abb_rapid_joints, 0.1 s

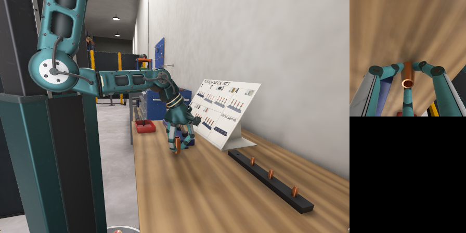R joints -49 -22 116 -17 -58 -153, 254 158 32, 0 0 -100, -90 -44 0, 23, tips 0 -19 151, 17 10 152, -18 10 152. Torso joints 813. Base. Camera 415 -341 283, -32 91 -26, 94 34 4
MoveAbsJ [-48.8,-21.9,116.3,-16.7,-57.9,-153.2], vmax, fine, tool0;
g_MoveTo 22.8;
Set_thumb [0.0,-19.0,151.4];
Set_index [16.7,9.6,151.8];
Set_middle [-18.0,10.4,151.6];
Set_torso [813.4];
Set_base [0.0,0.0,0.0];

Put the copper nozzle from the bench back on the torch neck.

MoveAbsJ [-49.9,-21.4,124.2,-16.2,-65.9,-155.3], vmax, fine, tool0;
g_MoveTo 8.1;
Set_thumb [0.0,8.7,134.7];
Set_index [-18.2,-10.7,123.7];
Set_middle [16.8,-9.9,124.5];
